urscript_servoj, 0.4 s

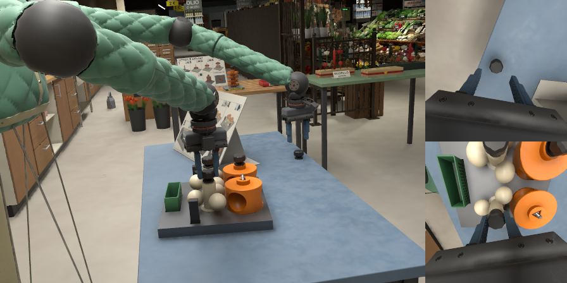R joints 84 34 -109 107 -103 70 146, 692 -68 958, -1 0 -100, 94 35 -1, 35. L joints 81 37 -111 56 99 -64 -45, 970 439 903, 0 0 -100, -89 -46 0, 62. Torso joints 865. Base. Camera 870 -1137 1354, -14 95 -27, 99 12 -8
servoj([1.4625, 0.5876, -1.9086, 1.8663, -1.7895, 1.2199, 2.5443]) # right
rq_move(175) # right
servoj([1.4182, 0.6468, -1.9385, 0.9706, 1.7324, -1.1136, -0.7796]) # left
rq_move(111) # left
set_torso([0.865])
set_base([0.000, 0.000, 0.0000])

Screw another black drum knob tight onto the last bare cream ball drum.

servoj([1.4566, 0.5905, -1.9020, 1.8699, -1.8021, 1.2231, 2.7262]) # right
rq_move(187) # right
servoj([1.4188, 0.6473, -1.9387, 0.9715, 1.7321, -1.1136, -0.7790]) # left
set_base([0.000, 0.000, -0.0001])
